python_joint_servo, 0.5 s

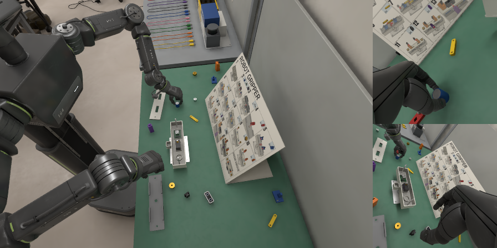R joints 96 64 -92 109 103 -57 -16, 498 -201 292, 0 0 -100, 52 85 0, 29, tips 12 11 105, 12 68 105, 5 37 62, -8 34 56, -18 33 50. L joints 76 62 -122 114 14 -51 100, 449 278 25, 0 0 -100, -99 -12 0, 8, tips 12 -24 105, 13 -54 106, 5 -37 56, -8 -34 50, -18 -34 45. Torso joints 800. Base. Camera 690 -424 912, -16 54 -83, 98 18 -7
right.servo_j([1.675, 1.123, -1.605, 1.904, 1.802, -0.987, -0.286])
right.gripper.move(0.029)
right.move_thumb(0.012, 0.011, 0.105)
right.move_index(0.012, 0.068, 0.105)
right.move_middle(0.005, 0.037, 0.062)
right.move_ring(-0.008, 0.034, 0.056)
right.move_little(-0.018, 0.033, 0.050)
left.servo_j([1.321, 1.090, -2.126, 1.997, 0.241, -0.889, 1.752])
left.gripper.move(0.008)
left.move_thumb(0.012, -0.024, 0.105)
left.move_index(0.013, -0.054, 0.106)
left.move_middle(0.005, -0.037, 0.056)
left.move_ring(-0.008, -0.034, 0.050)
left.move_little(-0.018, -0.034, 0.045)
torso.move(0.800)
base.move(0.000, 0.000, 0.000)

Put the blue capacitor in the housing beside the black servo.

right.servo_j([1.677, 1.123, -1.604, 1.903, 1.804, -0.990, -0.286])
right.move_index(0.012, 0.067, 0.105)
right.move_ring(-0.009, 0.034, 0.056)
left.servo_j([1.459, 1.115, -2.136, 2.227, 0.343, -1.037, 1.672])
left.gripper.move(0.000)
left.move_thumb(0.014, -0.033, 0.102)
left.move_index(0.014, -0.045, 0.103)
left.move_middle(0.005, -0.038, 0.054)
left.move_ring(-0.008, -0.034, 0.049)
left.move_little(-0.018, -0.034, 0.044)
torso.move(0.799)
